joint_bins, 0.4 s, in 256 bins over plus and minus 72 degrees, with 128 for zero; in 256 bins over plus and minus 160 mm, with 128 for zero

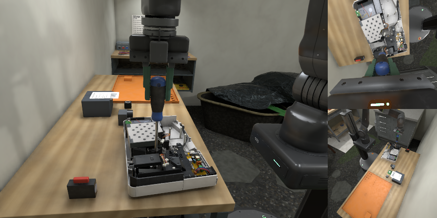R joints -21 30 78 0 72 114, 550 118 232, -1 -1 -100, -100 5 1, 32. Torso joints 490. Camera 566 523 379, -7 -91 -41, -100 6 5

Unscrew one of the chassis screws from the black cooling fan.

128 129 129 128 126 117 53 128
